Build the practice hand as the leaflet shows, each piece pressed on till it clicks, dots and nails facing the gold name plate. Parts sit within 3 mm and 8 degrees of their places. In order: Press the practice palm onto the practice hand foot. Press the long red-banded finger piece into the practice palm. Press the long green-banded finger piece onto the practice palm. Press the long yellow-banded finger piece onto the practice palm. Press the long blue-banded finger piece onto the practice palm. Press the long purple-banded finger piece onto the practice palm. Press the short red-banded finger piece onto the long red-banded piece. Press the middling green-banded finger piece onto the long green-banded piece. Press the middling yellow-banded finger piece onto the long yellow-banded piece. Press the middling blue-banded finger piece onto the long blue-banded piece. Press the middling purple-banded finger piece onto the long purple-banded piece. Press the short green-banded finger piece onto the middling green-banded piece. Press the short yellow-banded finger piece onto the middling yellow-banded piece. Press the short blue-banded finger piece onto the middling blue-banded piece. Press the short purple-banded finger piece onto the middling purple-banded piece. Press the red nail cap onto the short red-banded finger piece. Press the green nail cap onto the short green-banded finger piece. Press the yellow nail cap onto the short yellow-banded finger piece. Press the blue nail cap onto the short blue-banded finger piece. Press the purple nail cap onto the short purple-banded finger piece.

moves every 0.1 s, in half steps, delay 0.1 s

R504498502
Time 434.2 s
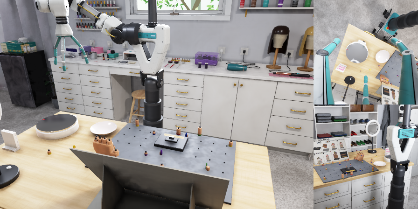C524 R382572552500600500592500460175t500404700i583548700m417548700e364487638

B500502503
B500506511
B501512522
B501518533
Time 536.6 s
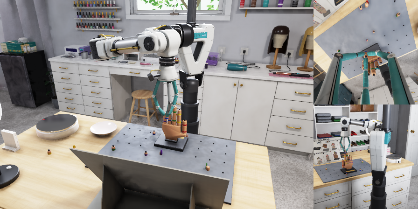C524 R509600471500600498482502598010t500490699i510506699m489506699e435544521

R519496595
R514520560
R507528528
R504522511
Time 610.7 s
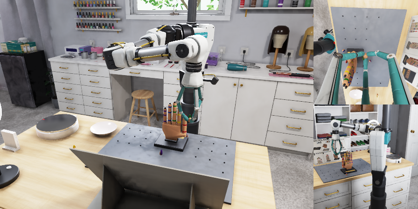C524 R531606463500600499421500438010t500489699i508505698m487507699e454551504

R441422596502568501500
R445432591502554501500
R457460571502534501500
R472488549
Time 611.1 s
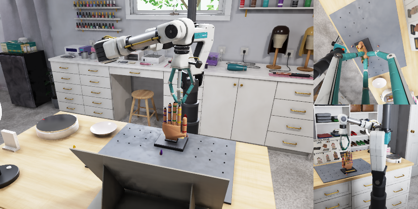C524 R521593478500600499404500474010t500489699i508505698m487507699e443546512

R485506526
R496510513t499506498i495497498m509494496
hold
R502502505502500501500m511493496
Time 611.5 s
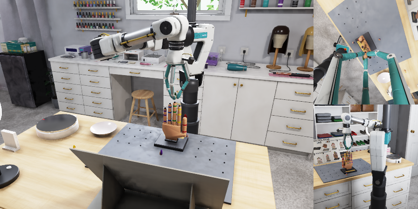C524 R517592484500600499402500481011t500489699i508505698m487507699e439544516

R501498503
hold
hold
hold
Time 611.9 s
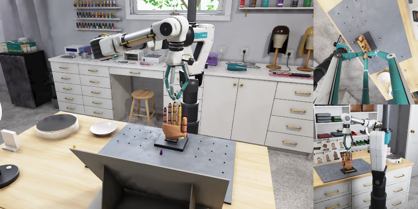C524 R517592484500600500402500481011t500489699i509505698m488507699e439544516

hold
hold
R504498502
hold
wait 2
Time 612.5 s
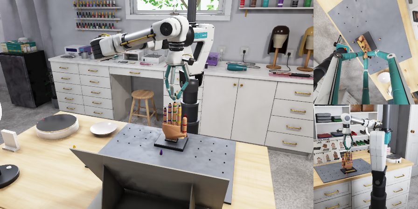C524 R517592484500600500402500481011t500489699i509505698m488507699e439544516

hold
R504502502502498496500
R505506498504496495500
R504510497504496495500
R503512499
R502510501
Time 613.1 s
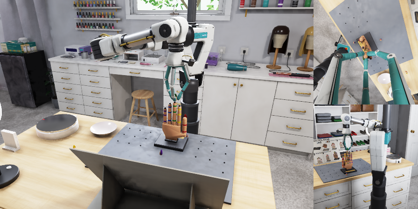C524 R518594483502600502402502480011t500489699i509505698m488507699e439545516

R503508504t499506498i495497498m510492495
hold
hold
hold
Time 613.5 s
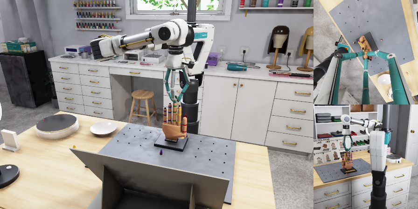C524 R518595483502600502402502479011t500489699i509505698m488507698e439545517

hold
R503500504t499510496i489495496m514489494
R503504504t499513496i486493495m517487493
R501512503t499513496
